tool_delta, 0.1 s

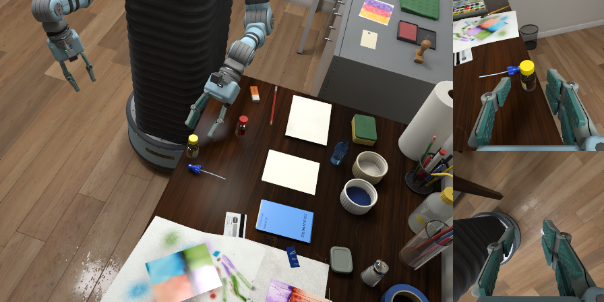R -337 911 930, 25 97 -7, -84 18 -51, 44. L 26 884 753, -42 54 -73, -85 6 53, 56. Camera 1712, 8 79 60, 99 -11 0

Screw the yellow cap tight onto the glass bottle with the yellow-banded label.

R500500500500500500500 L481503505504516492500
